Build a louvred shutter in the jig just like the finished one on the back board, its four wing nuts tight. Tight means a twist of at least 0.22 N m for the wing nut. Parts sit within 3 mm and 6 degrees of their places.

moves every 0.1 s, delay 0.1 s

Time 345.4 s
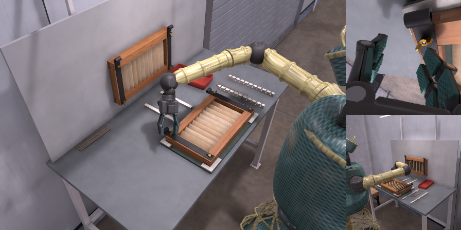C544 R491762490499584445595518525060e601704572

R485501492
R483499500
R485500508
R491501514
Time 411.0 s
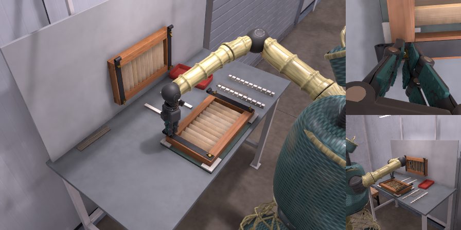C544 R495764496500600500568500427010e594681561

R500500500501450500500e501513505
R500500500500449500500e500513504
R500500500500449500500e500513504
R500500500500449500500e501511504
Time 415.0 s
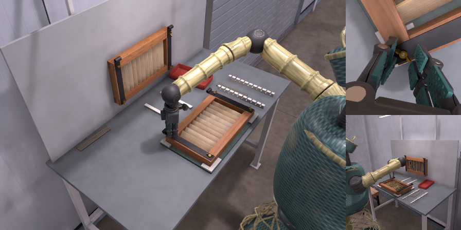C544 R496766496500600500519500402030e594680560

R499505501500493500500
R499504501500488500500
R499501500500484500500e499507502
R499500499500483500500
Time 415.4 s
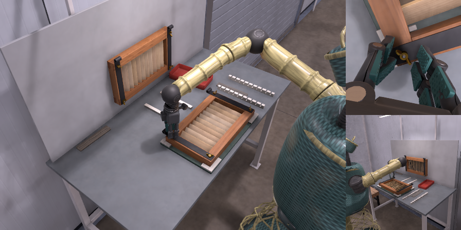C544 R496766496500600500535500406040e594682561

R499500500500482500490
R499500500500482500500
R499500499500482500500e499506501
R500499499500482500500
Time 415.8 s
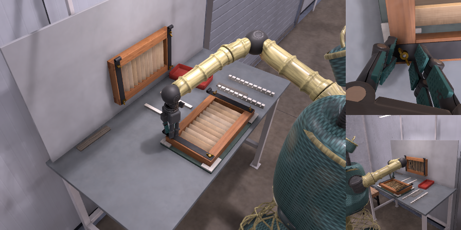C544 R495766496500600500559500419033e594683561

R501499500500482500500
R500498500500482500500e500506502
R500499500500482500500
R500500500500483500500
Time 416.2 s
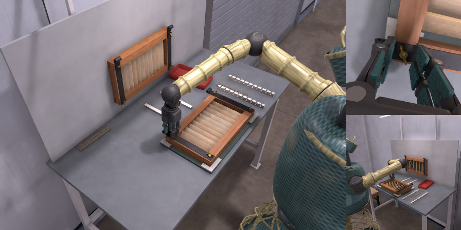C544 R495766496500600500579500439034e594686562

R500498500500483500526
R500494499500483500500e500503501
R500492499499484500500e502505503
R501493499494487498500
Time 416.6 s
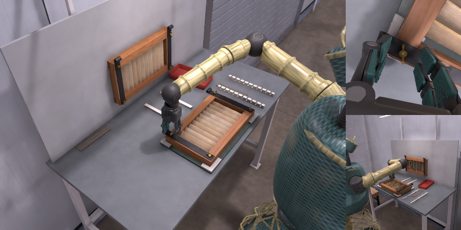C544 R495764496500600500592500461060e594686563

R503494498488489497500
R504496497486490497500
R505498497486490497500
R504498496485490497500e505526509
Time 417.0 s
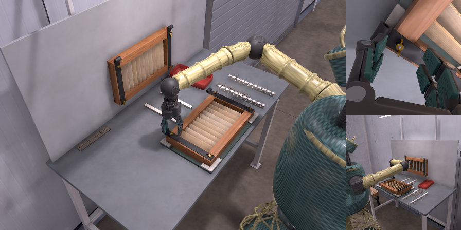C544 R497762495506598481597489478060e597694567

R504498497485491497500e504529508
R504499498485491498500
R504499497485491499500
R503499496486492499500
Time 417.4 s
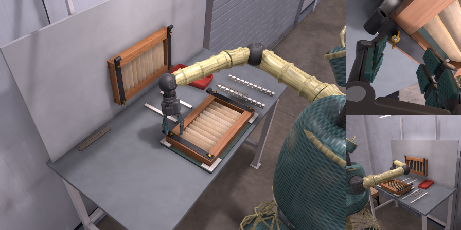C544 R499761493514591460598483495060e599706570

R503501497488493499500
R502505498491495500500
R503509498494497500500
R508506494e505511503
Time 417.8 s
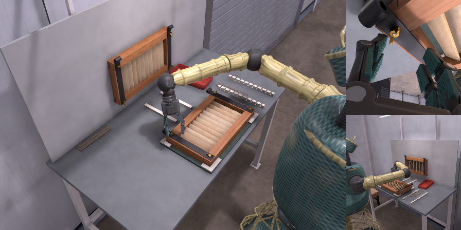C544 R500763493518584449598483506060e600714571

R513502491e507506505
R518500496
R521500502
R520499510
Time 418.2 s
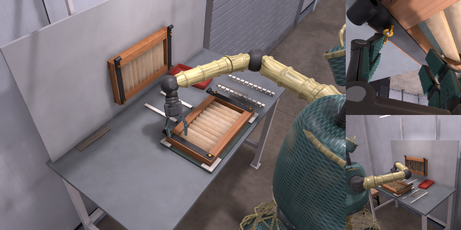C544 R503763491515584449599486506071e604715574

R503498500500500500500 B500500500
R501498497501501499496
R504499497
R505501498
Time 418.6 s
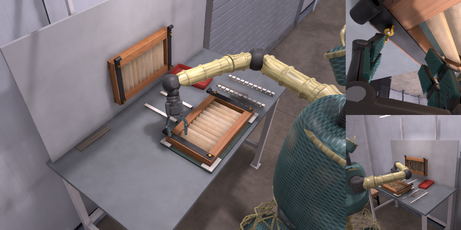C544 R503763492513585449599488505072e604714574

hold
R502500499
R501495498e498500499
R500489498500499499460e497498498
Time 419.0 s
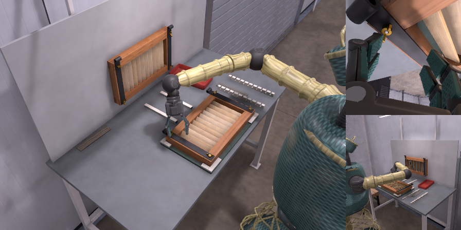C544 R503762492514585449599487505071e604714574

R503484496501497501460e498494499
R507481493502493504460
R514488488504486508500
R520496484506480512500
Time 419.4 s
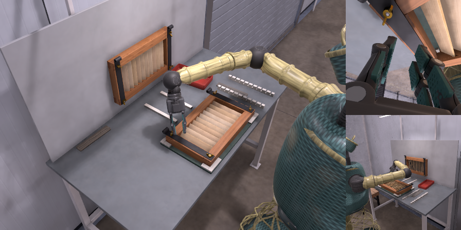C544 R506755489514587453598493517030e604710574

R524500481507476514500e505494503
R525501479508473514500e502495501
R526502478508472513500e498493498
R526502479508472512500e497490497
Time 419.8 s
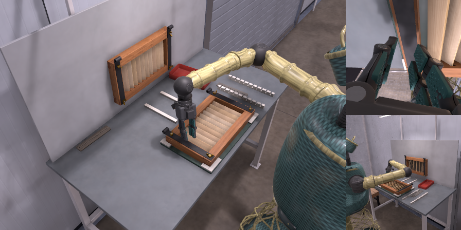C544 R517756480510595469583509554030e605707574

R527503479509471510500e496488496
R527502479510471509500e493488494
R526502478510471508500e491490493
R525501479509471507500e490487491
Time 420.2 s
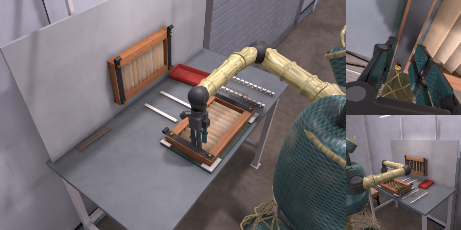C544 R530757470505599487549509586030e602702572

R523503481509474505500e489487490
R520503483508477503500e489490491
R515502487506483502500
R510503492504489501500
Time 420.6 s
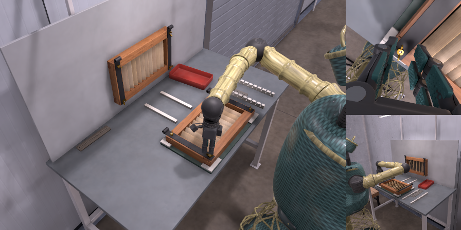C544 R538758463501600500516500599030e598697568

R505502496502494500500
hold
R500500500
hold
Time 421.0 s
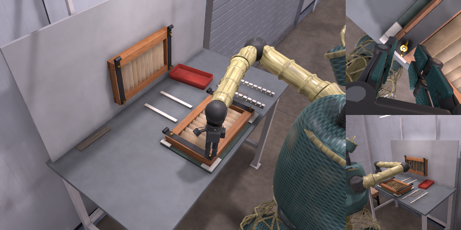C544 R540759462500600502511498599030e597696567

R500500500500501500485
R500504500500503500500
R500509501499506500500e502508503
R499514501499507500500e501512503
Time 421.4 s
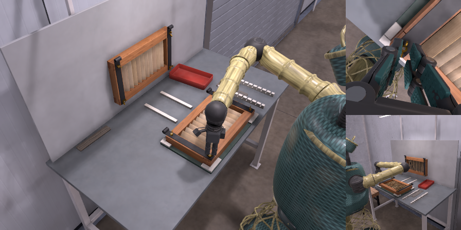C544 R540761462500600501516499599015e597697568

R499516501500505500495e499510501
R500511500500503500500
R500505499500502500500
R500502500500516500500e500499500
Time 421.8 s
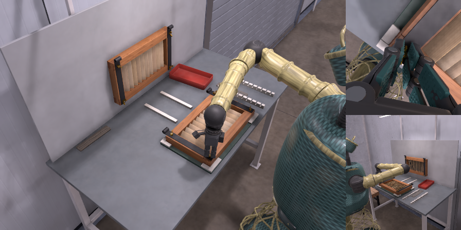C544 R539766463501600501522499598010e597700568

R500501500500536500500e501498501
R500500500500545500500e501495500
R500499500500547500500e502493501
R500499500500547500500e501494500
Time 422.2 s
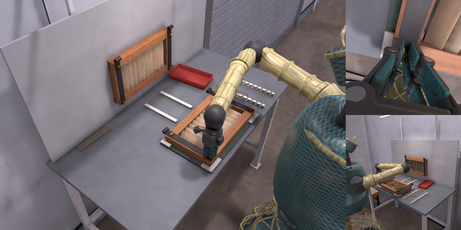C544 R539766463501600500575499567012e597698568

R500499500500547500500e501493500
R500499500500548500500e500492498
R500499500500546500497e501492499
R500499500500531500500
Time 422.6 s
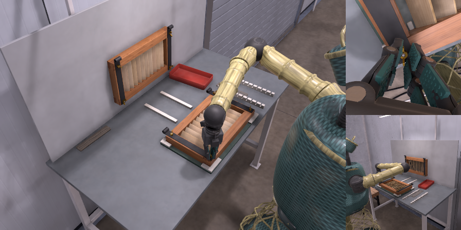C544 R539766463501600499600499502015e598695568

R500500500500513500500
R500500500500503500494
hold
hold
R500499500501502500504
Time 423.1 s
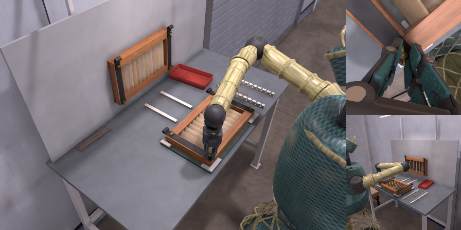C544 R539766463501600499600499492015e598694568

hold
R500500500500501500500
hold
R501499500500502500500
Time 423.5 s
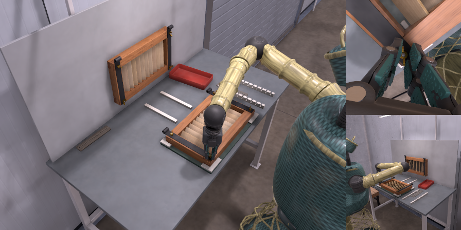C544 R539766463501600499600499492015e598694568

R500499500500515500500e500500500
R500499500500532500500e500497499
R500499500500540500500e500493498
R500499500500540500490e501493499
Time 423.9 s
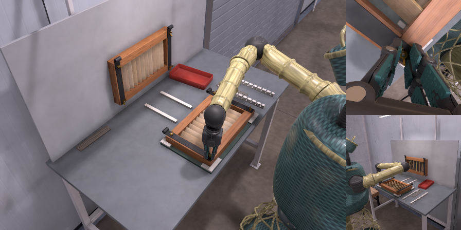C544 R539766463500600499593499463017e598693568

R500499500500528500491
R500499500500512500500
hold
hold
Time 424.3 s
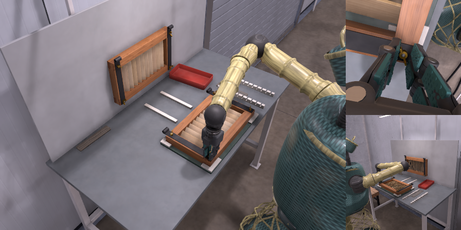C544 R539766463500600499577499436020e598692568

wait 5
R500498500
hold
R500498500500502500500
hold
R500498500500502500510
R500498500500498500503
R500498500500494500500
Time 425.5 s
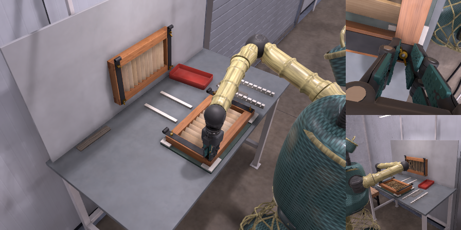C544 R539766463500600499577499436025e598691567

R500499500500489500500e499505500
R500499500500485500500
R500499500500482500500
R501498499500481500500e499502499
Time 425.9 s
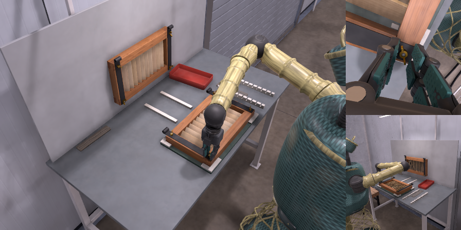C544 R539765463500600499588499452023e598692568

R501498499500481500500
R500498500500482500500e499503499
R500494500500483500500
R501488501500484500507e502498501
